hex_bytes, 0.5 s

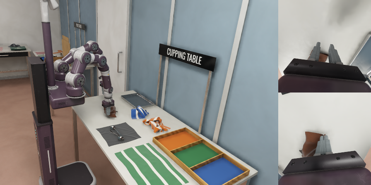R -219 839 1633, 0 100 0, -80 0 -60, 2. L -292 773 1948, 0 100 0, 85 0 53, 30. Base. Camera 885, 2 36 93, 100 -6 0

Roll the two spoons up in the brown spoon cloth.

76C6CC601800800800FFF800800800800800800AD7800800800
